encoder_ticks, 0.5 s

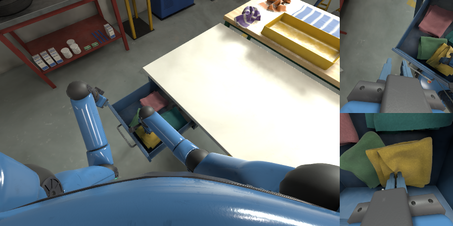R joints -43 20 66 4 -80 89, 434 133 692, 2 12 -99, -72 -69 -10, 8. L joints 17 7 118 3 -102 -46, 511 336 891, 39 6 -92, -45 -86 -25, 28. Torso joints 637. Base. Head 0 62. Camera 95 0 1544, 47 0 -88, 0 -100 0
1562,2278,2795,2095,1135,3055,8,2244,2123,3395,2086,888,1527,28,637,0,0,2048,2048,2751

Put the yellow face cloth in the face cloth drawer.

1559,2281,2801,2090,1122,3059,5,2245,2123,3395,2087,888,1527,28,637,0,0,2048,2048,2751
